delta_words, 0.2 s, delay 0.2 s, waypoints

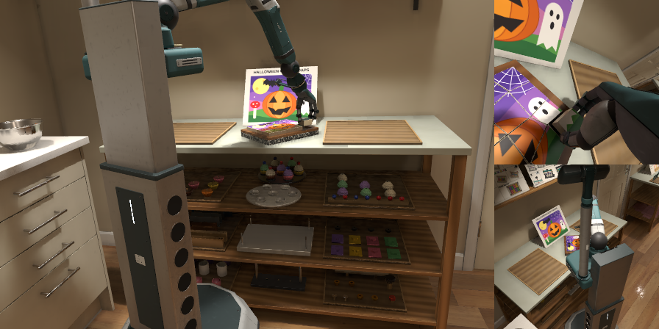R 229 331 1618, -10 99 -5, 84 12 53, 39, tips 15 19 124, 21 73 125, 4 73 125. Base. Camera 402, -2 31 95, 100 6 0

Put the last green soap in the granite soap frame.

R left 2 down 11 away 1 tipaway 0 close 15t500508499i500496499m500496499 B500500500
